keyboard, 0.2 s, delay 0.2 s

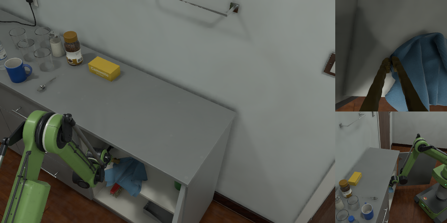R -223 1440 1022, 21 84 51, 93 -1 -38, 2. Camera 1893, 2 72 69, 100 -3 0

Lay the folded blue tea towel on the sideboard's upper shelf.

> a1 r9 w11 i1 x1
